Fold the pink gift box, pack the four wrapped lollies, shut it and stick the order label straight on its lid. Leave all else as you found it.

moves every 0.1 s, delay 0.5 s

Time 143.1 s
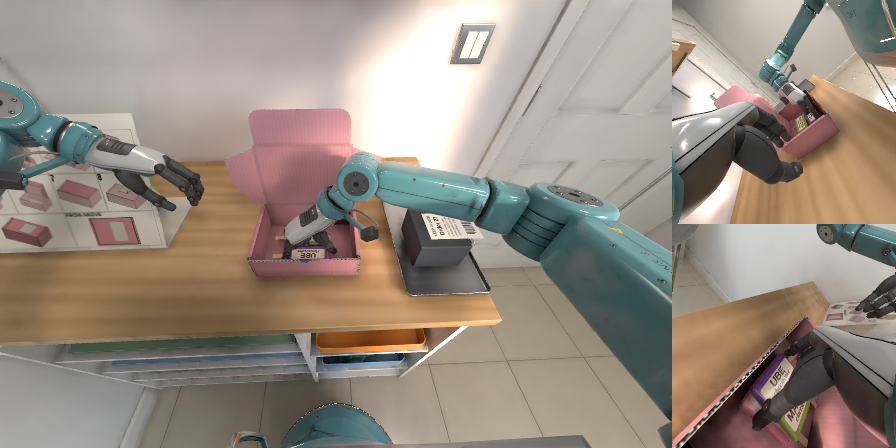C548 R482606319499600507402500482070t515488623i515602625m506544570e573559300 L423575328525597503404525489036t515479624i521428625m504427625e376559263

hold
hold
hold
hold
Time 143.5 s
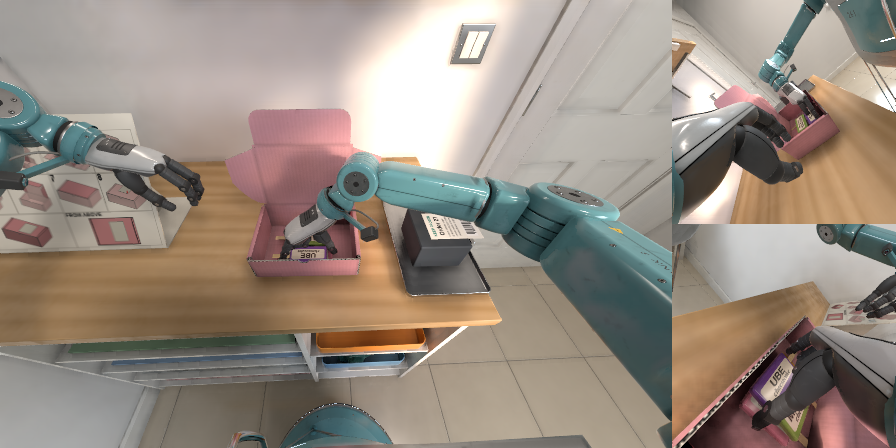C548 R482606319499600507402500482071t516488623i515605624m506543574e573559300 L423575328525597503404525489036t515479624i521428625m504427625e376559263

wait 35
R499493501
R499481501
R500469501
R501461501500501500500
R507458503499501502500
R516460505498502504500e517482499
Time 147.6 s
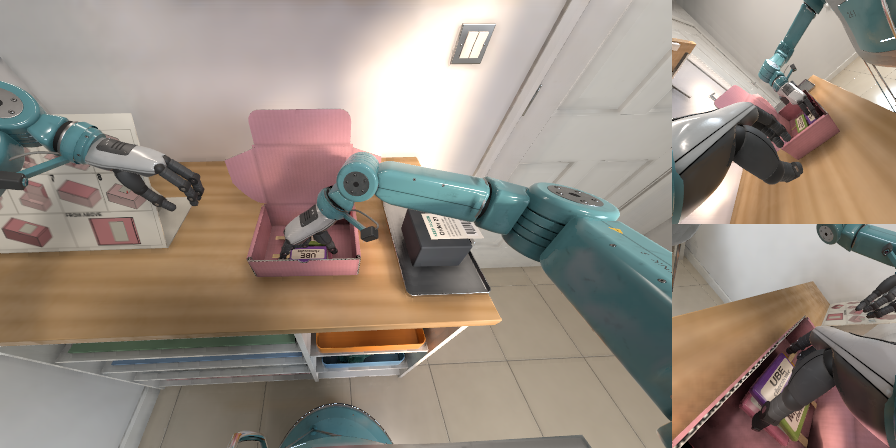C548 R481605320499600507402500482072t515488623i515606624m506544574e572559300 L423575328525597503404525489036t515479624i521428625m504427625e376559263

R528466509497504506500
R538475512497505508500
R543481513496505510500
R544483512496506511500
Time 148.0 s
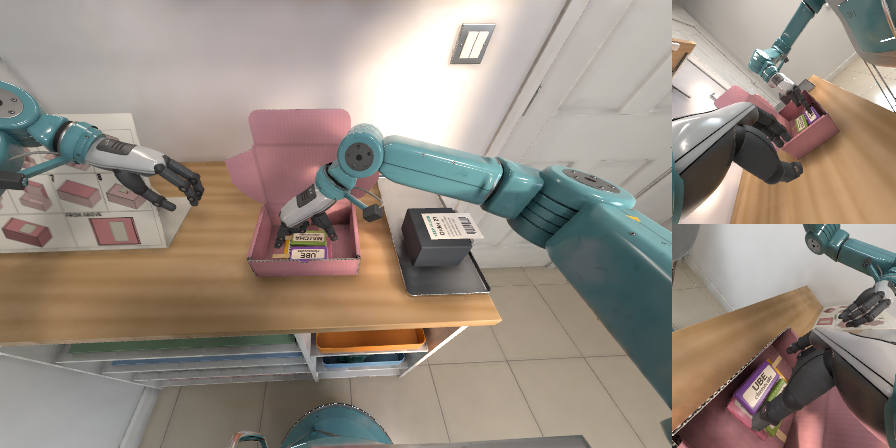C548 R482590320498600507402499483072t515488623i515606624m506544574e574552301 L423575328525597503404526489036t515479624i521428625m504427625e376559263

R539486510496505510500
R531490508497504507500
R521494506498503504500
R512497503498502502500
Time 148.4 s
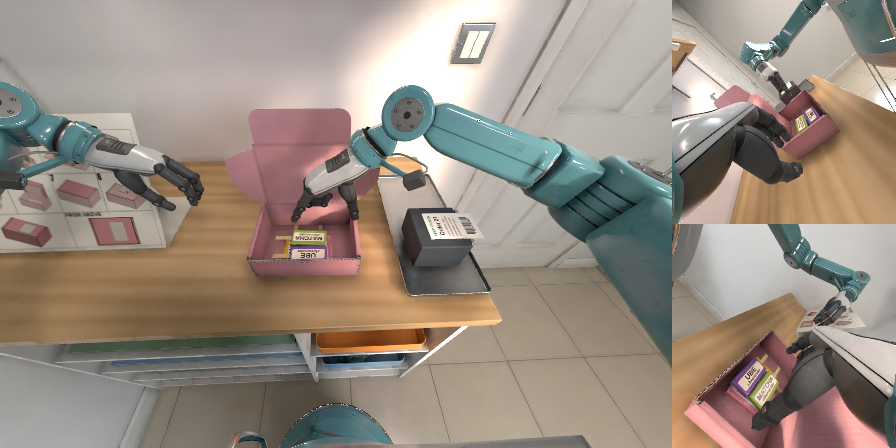C548 R497578325487599503401487489072t515488623i515606624m506544574e588550297 L423575328525597503404526489036t515479624i521428625m504427625e376559263

R505498502499501501500
hold
R500500500
hold
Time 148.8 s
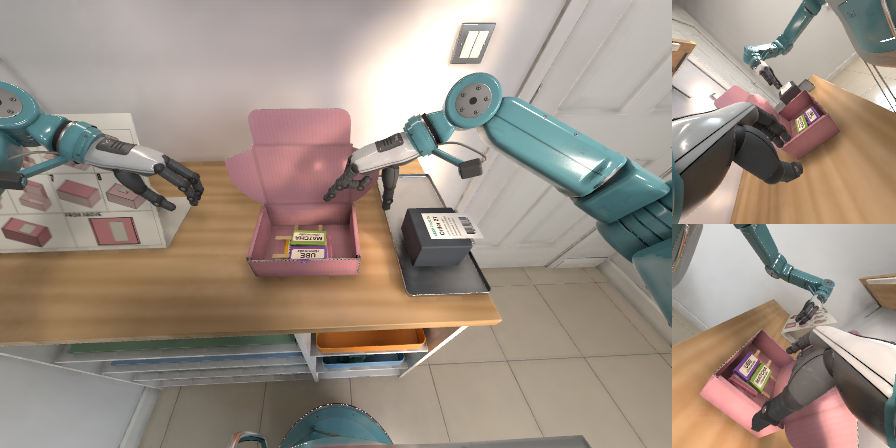C548 R510573328475597500403475496072t515488623i515606624m506544574e599553291 L423575328525597503404526489036t515479624i521428625m504427625e376559263

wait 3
Rm500500501
Ri502500500m499501512
Ri504500500m498514534
Ri505500500m498537546
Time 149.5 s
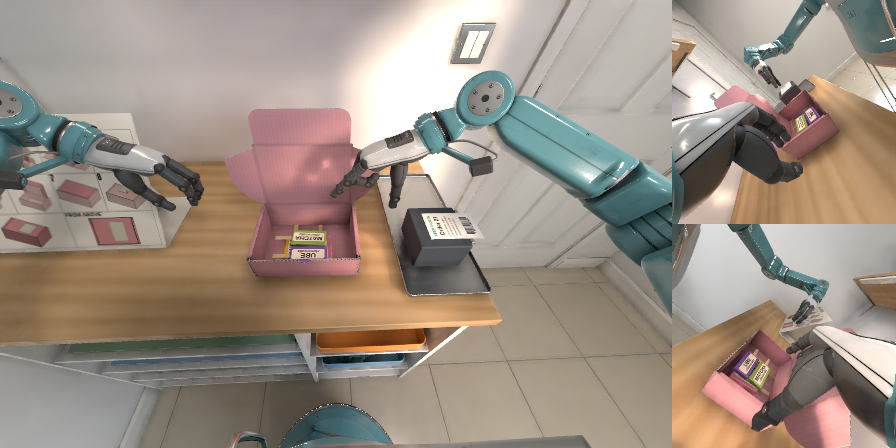C548 R511572328475597499403475498072t515488623i515606624m506544574e600553290 L423575328525597503404525489036t515479624i521428625m504427625e376559263

Rm499557535
Rm500542515
Rm500524501
Rm500511499
Rm500507500
hold
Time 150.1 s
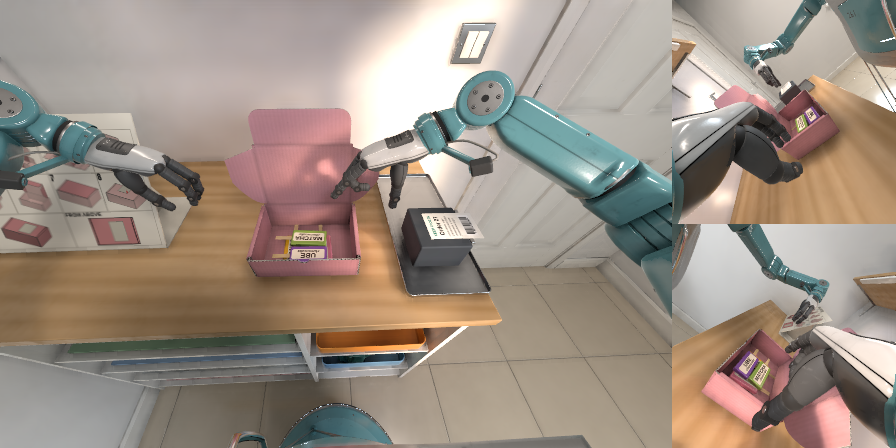C548 R511572328475597500403475498084t515488623i520605624m504567618e600553290 L423575328525597503404525489036t515479624i521428625m504427625e376559263

hold
hold
hold
hold
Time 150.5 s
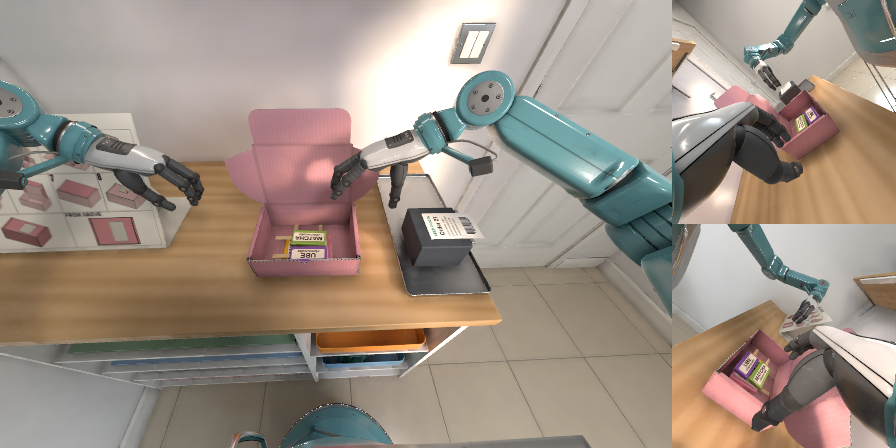C548 R511572328475597500403475498096t515488623i521605624m504604625e600553290 L423575328525597503404525489036t515479624i521428625m504427625e376559263

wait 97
R520497504501500507500t500505501i500497501m500499500e517503487 L500498508502501495500t500502500i500498500m500498500
R538495509503500513500t500512502i500488502m500493500 L500496516504503490500t500505500i500495500m500495500
R538496515509495512500t500516501i500484501m500488500 L506495519510509491500i500495500
R524497519515489508500t500513500i500487500m500488500 L511496519516514494500
R510499521519486504500t500510500i500489500m500488500 L512497518518516497500e515498518
R503500521520486502500t500511500i500488500m500488500 L513497517519516499500
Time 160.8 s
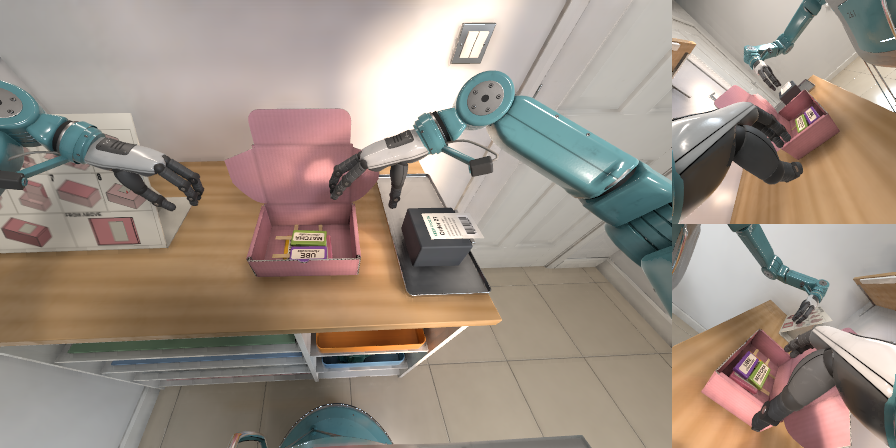C548 R514572329471596500404471497096t515489623i521605624m504606625e603553288 L423574329528596503405528490037t515479624i521427625m504427625e377560263

R501500519519486501500t500507500i500495500m500488500 L514496515520516500500
R501500519519486500500t500505500i500495500m500494500 L515497515520516499500
R501499519520486500500t500503500m500495500 L514497516519516500500
R501500519519487500500t499500500i500499500m500499500 L513498515518515500500
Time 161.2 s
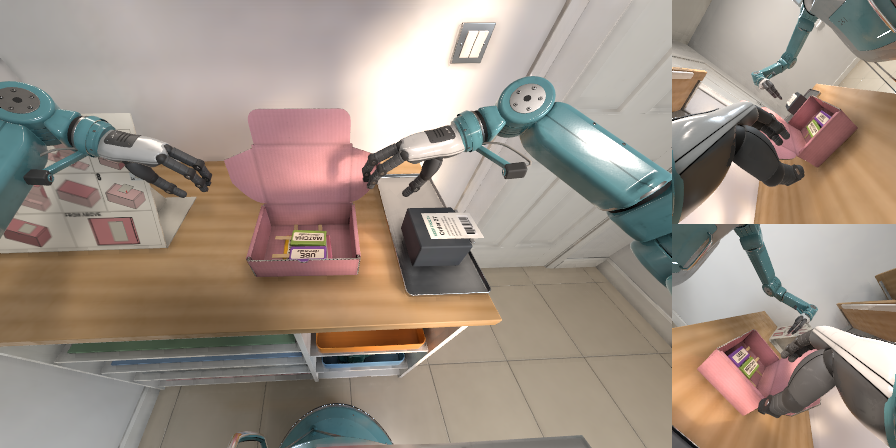C548 R525570337457590513411461478068t515506624i521587625m504592625e606557284 L427572337539591515408538513046t515483624i521423625m504422625e382561271

R502500516515489500500t500507499i500495499m500497499 L511499512515512500500
R501500511511492500500t500501500i500499500m500499500 L508499508512509500500
R500500506507495500500t501507500i500495500m500497500 L504499505507506500500
R500500503504498500500t500499500i500502500m500499500 L502499502504503500500
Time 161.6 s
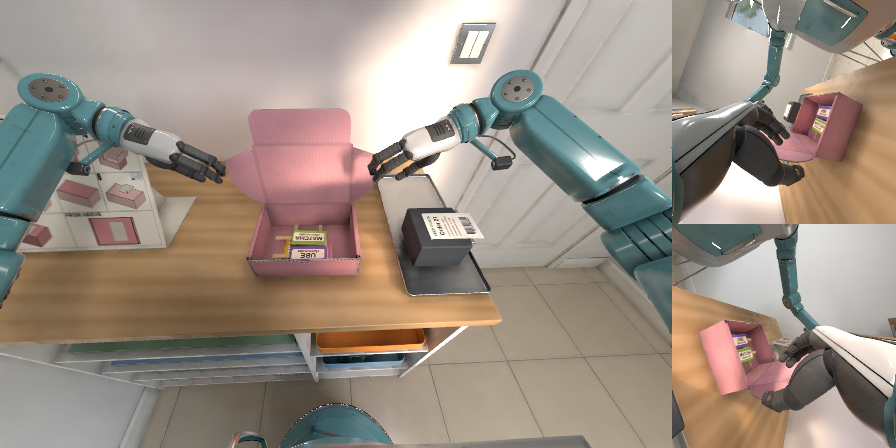C548 R525570346452583528419470450051t515514625i521579625m504581625e599558289 L433571345546583531416530544046t515484624i521422625m504422625e390559279

Rt500498500 L501499501
R500500500
hold
hold
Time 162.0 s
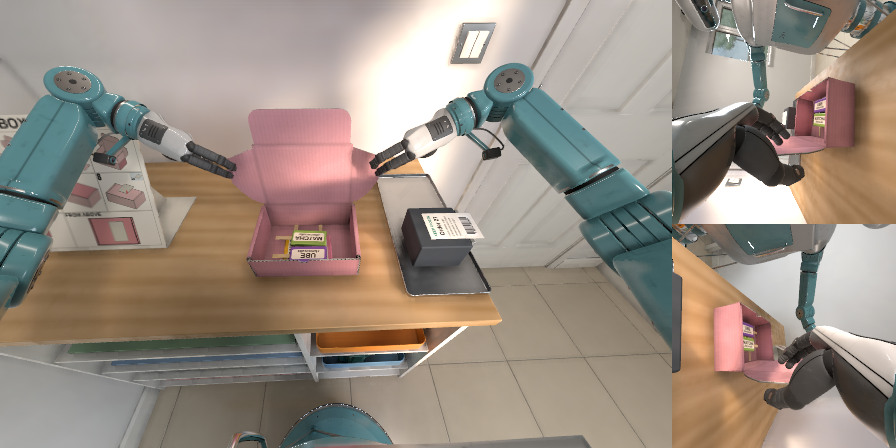C548 R525570351447577536426479436044t515518624i521576625m504578625e595557292 L437570349551577538423521561046t515484624i521422625m504422625e394558283

hold
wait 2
L499500500
hold
hold
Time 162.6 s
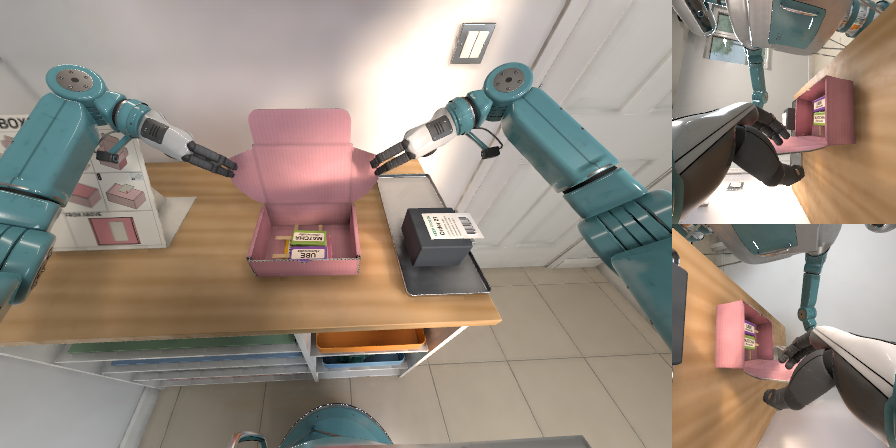C548 R525570351447577537426480435047t515516624i521578625m504578625e595557292 L437570349551577539424520562046t515484624i521422625m504422625e394558283

hold
R486500500499499500500 L513499500499500500500
R472500499498499500500e485497510 L525499501498501500500
R467499499496501500500e485497509 L529500502496499500500
R473498499496504502500e490500505 L526499501495497498500
R484497498495508506500 L515498499495492494500
R495498497493512508500 L505497497494488491500
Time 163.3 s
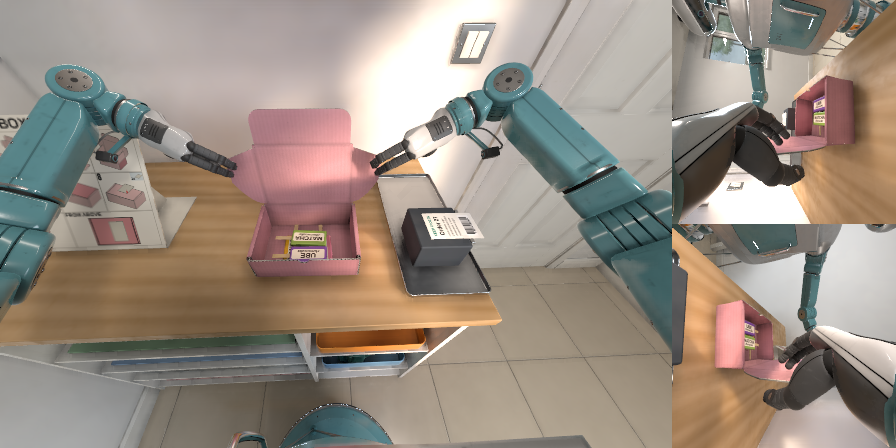C548 R525570351447577536426480435047t515516624i521578625m504578625e593557293 L437570349551577539424520561046t515484624i521422625m504422625e395558283

R500498498492514509500 L500498496493486490500
R500497498492514510500 L500498497492486490500
R500498497492514510500t500501500 L500498497492486490500e485514482
R500498497492514510500 L500498497493486490500
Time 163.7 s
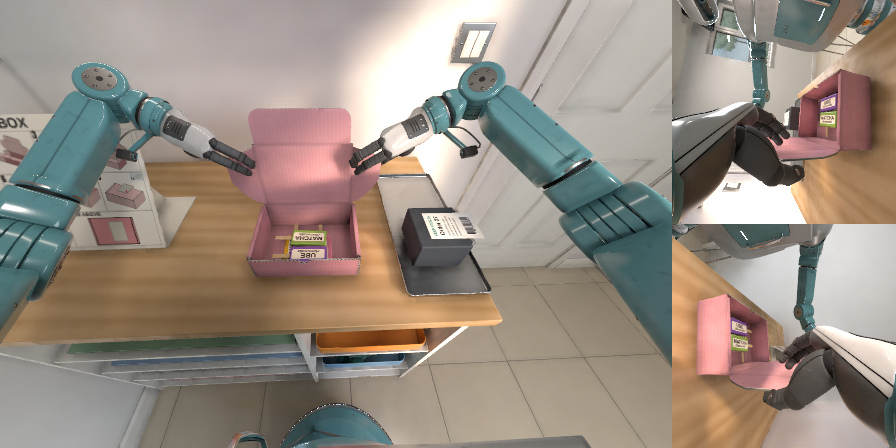C548 R512569351447578534425475439047t515516624i521578625m504578625e590558295 L448569349552578535422525558046t515484624i521422625m504422625e398561284

R499498497491514509500 L500498496492486491500
R499497496490513507500t501501500 L501498496490486492500
R498498496489513506500 L502498495489487493500
R498498495489514506500t502501500m499500500 L503498495489487493500
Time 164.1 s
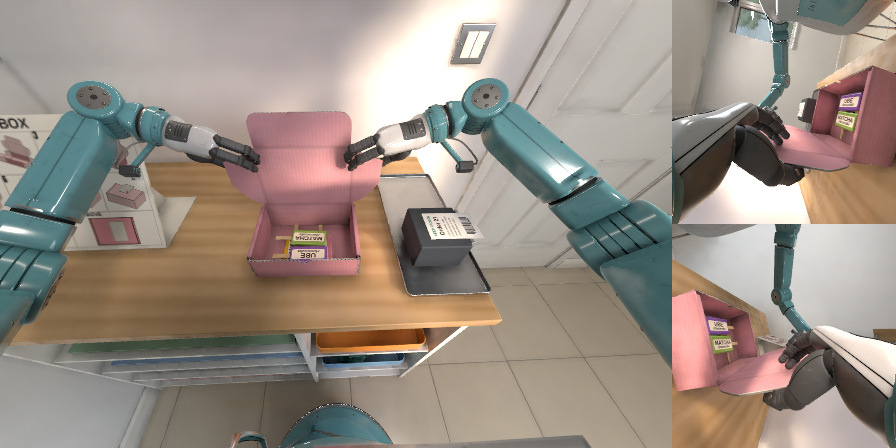C548 R512568350444574536419459459048t515515624i521578625m504578625e596563290 L449568348555575538417541538047t515484624i521422625m504422625e392567277

R497499495490516505500m499500501e516492490 L504498495490485494500t502500501m499500500
R496499495491517505500e516487491 L505498495492483495500
R495499495492517505500t503501500 L505499495493483495500
R494499495493517505500 L506500495493483495500
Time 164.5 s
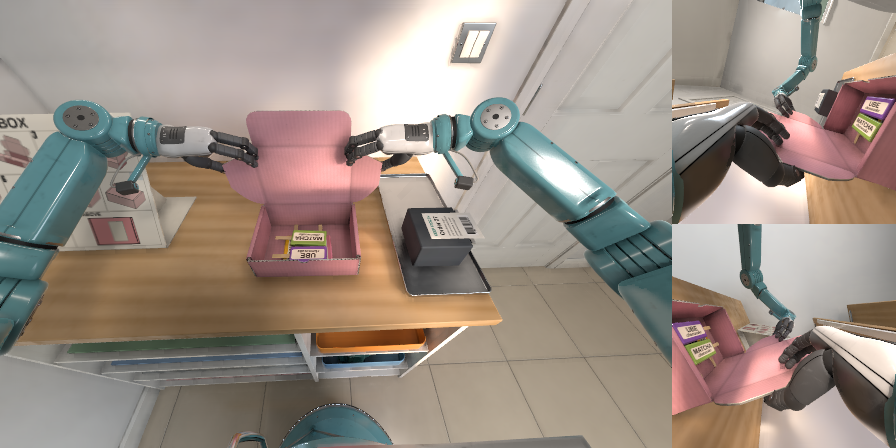C548 R512567348443573537418445482048t514516624i521578625m505578625e602565285 L449567347555573540418555514047t514484624i521422625m505422625e387571270

R492499495493516504500e506490498 L508500496493484495500t503498500
R489500494493515504500t504501500e497507501 L510500496494484496500t504498499
R486500495494516504500 L512501496494484497500
R484500496494516503500t504502501 L516501496495484497500t505498499e494489498
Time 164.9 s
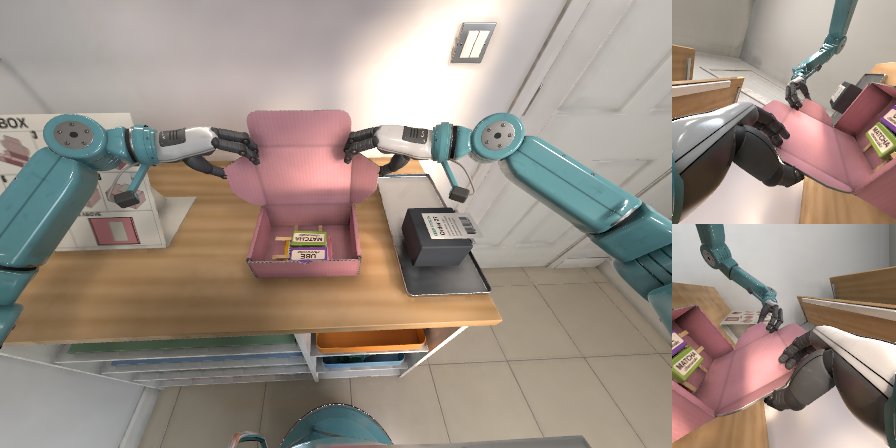C548 R510567347446574540422439509047t513516624i521578625m504577625e608561281 L451566345552574542422562488048t513485625i521422625m504423625e381572263

R482499499496510502500t504501501 L521500498497491497500t505498500e501495505
R479500501498501501500 L524499500499500499500m500498500
R479502502499492499500t505502500m500501500 L522501503499509501500m500498501
R482502503500486498500 L517501505499515502500
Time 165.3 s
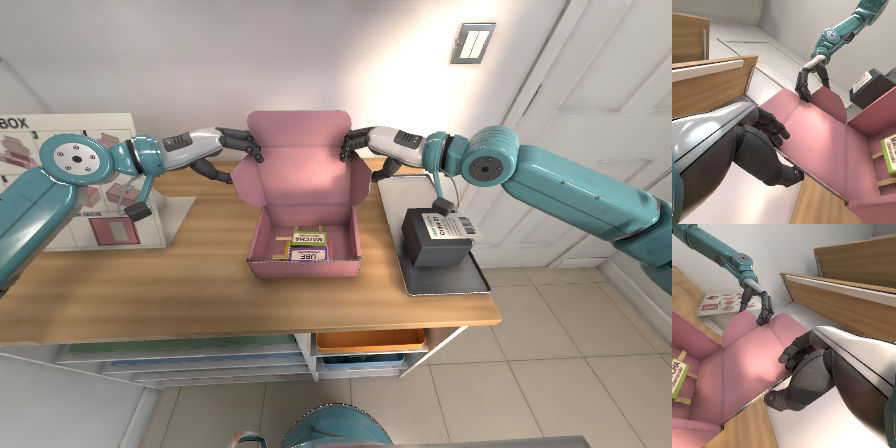C548 R507566344451575544430436531047t514515624i521578625m504578626e607562281 L454566343546576547432564464047t513485624i521422625m504423625e376569258

R489500504500488499500t503503499 L511500504500512501500
L505499502501506500500m500501499
R508493499500501500500 L493493499500499500500t501497500
R519485498500505501500t500503500 L480486497500495500500t500497501
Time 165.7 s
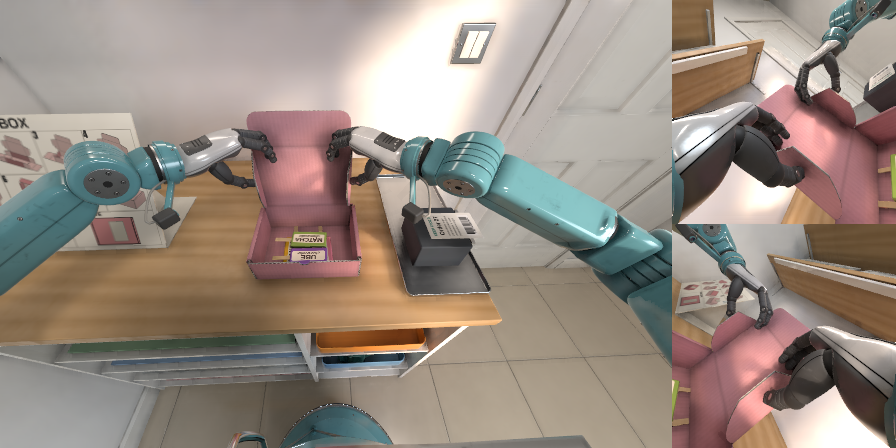C548 R499566344454576545434436540048t515515625i521578625m504577626e600565286 L462566343544576547436564457048t516485624i521422625m504422625e379568262

R525478498500505501500t499503500 L474478496
R526475499500502500500 L475475497t499497500
R521473500501494498500t498501500 L480472500501505501500t499498500
R513471501502487497500t498500500 L486470501502513502500t498499500
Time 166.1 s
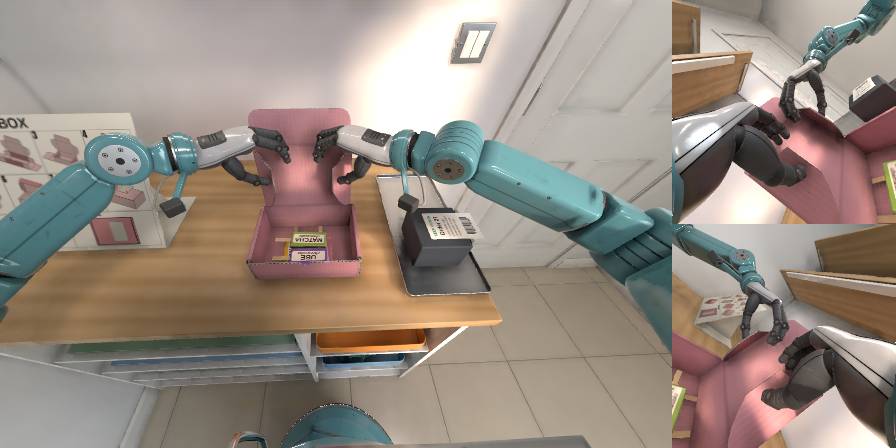C548 R495566344450577539428438531048t518515624i521578625m504578626e601560287 L466566344549577541430563466048t518485624i521422625m504422625e381568265

R508473502502486498500t498498500 L491473501502515502500t498501499
R505479501501488499500 L494479501502512501500t499502499
R503486500501492499500 L497487500501507501500
R501492499501495500500 L498492500500504501500
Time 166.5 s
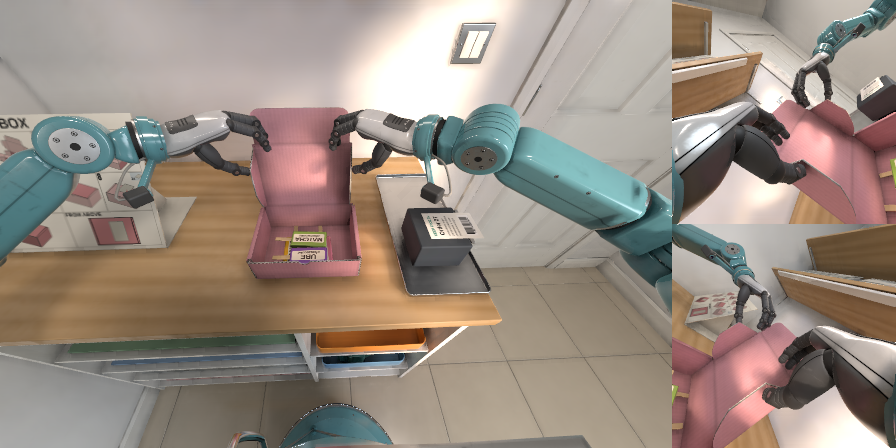C548 R505557344451577541430437533045t517518624i521578625m504578626e608554284 L456557342547577543431563463045t517482625i521422625m504423625e377563262

R501497500
hold
R500500500
hold
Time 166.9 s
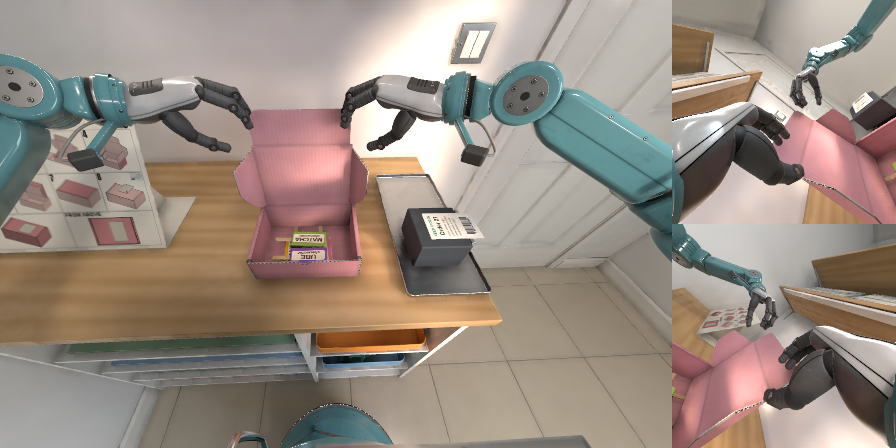C548 R509546344446577534423439518047t515516624i521578625m504578626e606550285 L452546342553577536424562479046t515483624i521422625m504423625e380560268

R500500500 L500500500
R506502500498506500500 L499497500500501504500
R513505498496514500500 L498494501500503509500
R516505496496517501500e521486482 L499492502500505512500
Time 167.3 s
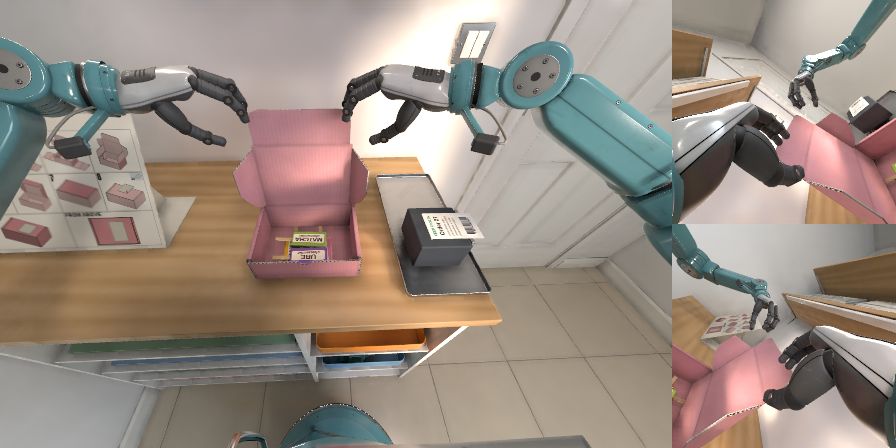C548 R509545344445577533423438516047t515516624i521578625m504578626e606550286 L452545342553577535423561480046t515484624i521422625m504423625e381560269

R517505496496518502500 L500492502499505512500
R516506497496518502500 L498492502499504512500
R515506497495518502500 L498492502500504512500
R515505498495518502500 L498492502500505514500
R515505498496517501500 L500491502499505515500
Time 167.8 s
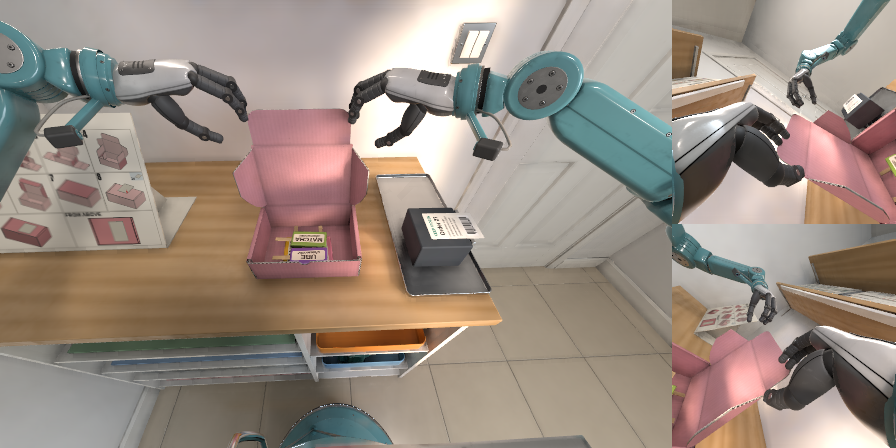C548 R513547343451578538427439530047t515516624i521578625m504578626e611547281 L451543343546583532417553484046t515484624i521422625m504422625e382555273

R515505498496516501500 L502490503499505516500
R514505498496516501500 L504490504499506517500
R512504499497514501500 L513490507499505518500
R509503499498511501500 L524490509498503518500e534466518
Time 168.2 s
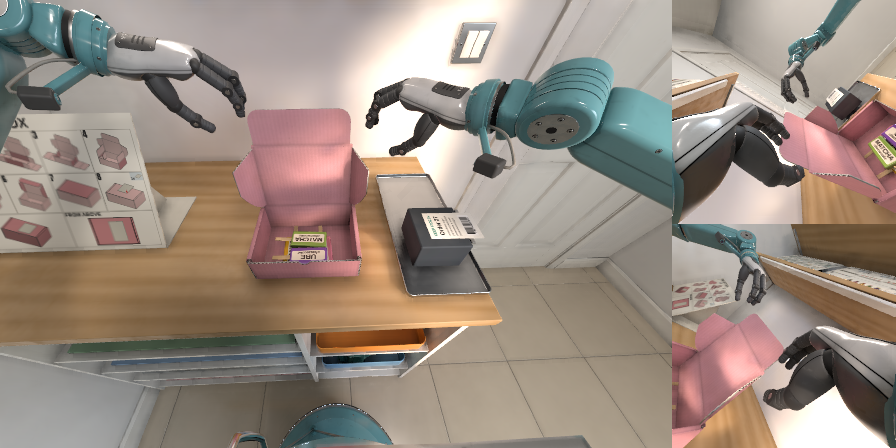C548 R520549342459580545439440552047t515516624i521578625m504578626e616546276 L450540343532590529407536489047t515484624i521422625m504422625e387547279

R506502499499506501500 L536491512498500516500e541467518
L544493514498498513500e548472517
L543500516498497511500e548477514
L536506516497497509500
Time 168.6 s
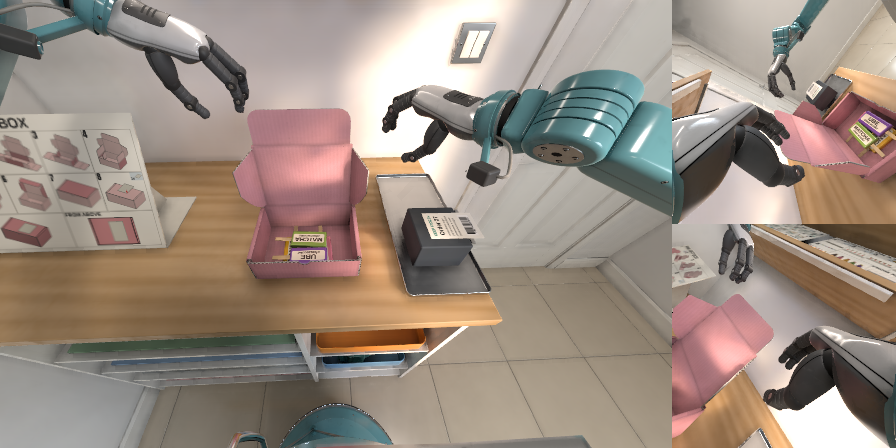C548 R527551342469582549454442567047t515516624i521578625m504578626e617548274 L452536345511596526401512497047t515484624i521422625m504422625e396536286

L521510511498498506500
L508510504
L500509498
L500507496501500499500
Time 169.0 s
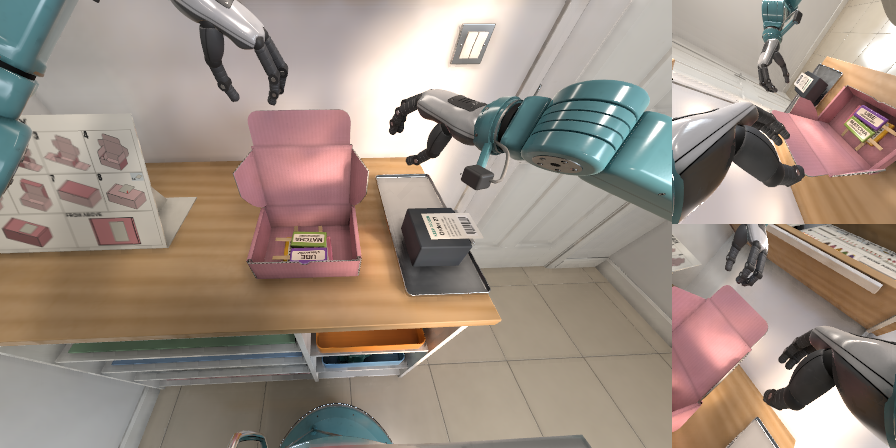C548 R528552342470582550458442570047t515516624i521578625m504578626e617548274 L467534351491597522400492496047t515484624i521422625m504422625e415523293

L501504492502500500500
L502502486503500500500
L501501482504500500500
L500502479504500500500m500499501
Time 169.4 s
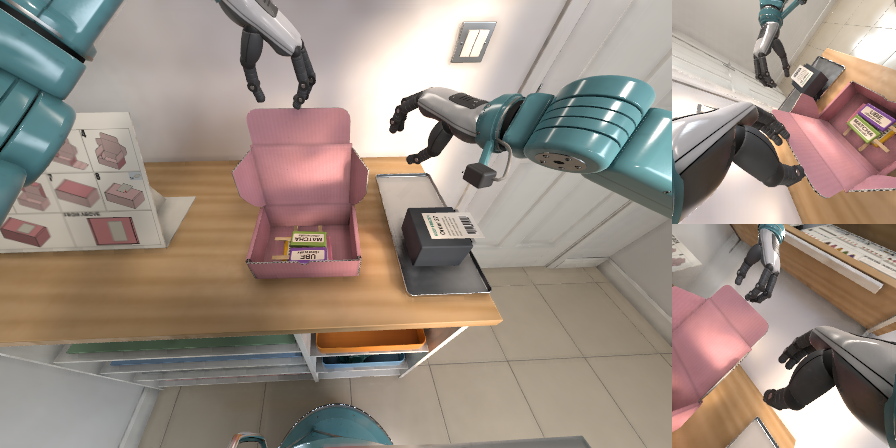C548 R528551341470582549458442570047t515516624i521578625m504578626e618548274 L473538353485597520401486494047t515484624i521422625m504422625e422522295

L501503478504500500500
L501504477505501500500m501499501
L501507477505501500500m501498501
L501509477505500500500
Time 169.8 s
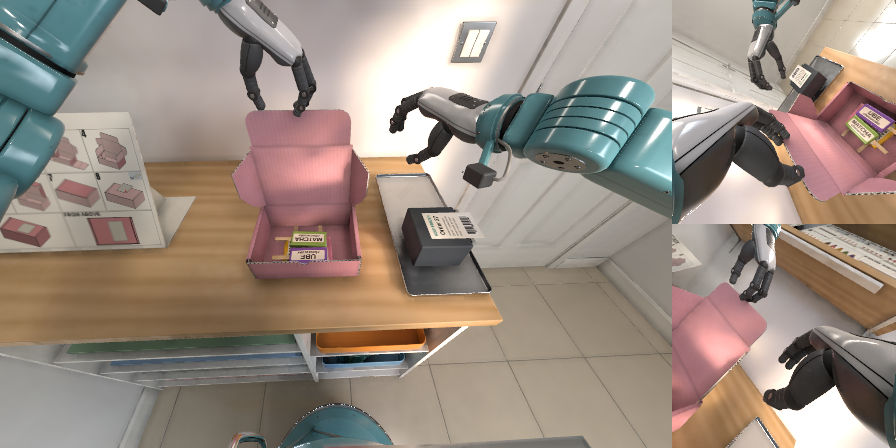C548 R528551341470582549458442570047t515516624i521578625m504578626e618548274 L473539348485596524401486493046t515484624i521422625m504423624e415525294

L500512478505500501500
L499514480506500501500m501496501
L499518482506500501500m501495502
L500522485506500501500
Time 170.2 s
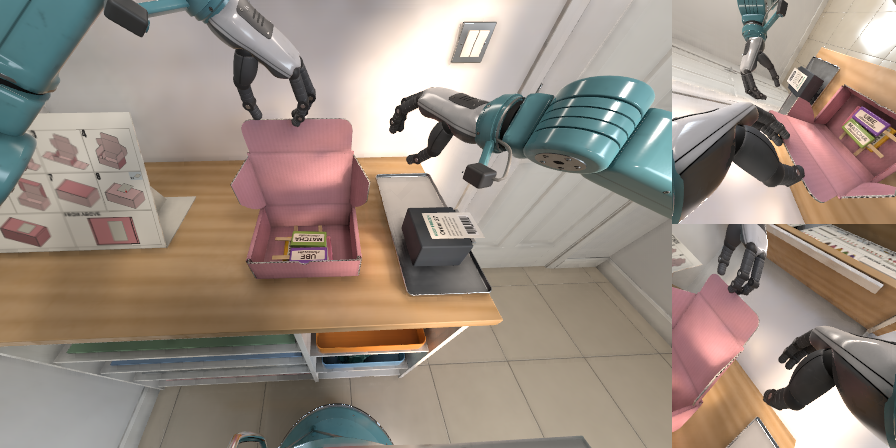C548 R528551341470582549458442570047t515516624i521578625m504578626e618548274 L474540338486594532401487493046t515484624i521422625m504424625e407529291

L501524486507500501500
L501529489507500501500t500500501
L500530494507501501500t499499501e487515492
L500528496509501500500m501497501e488514491
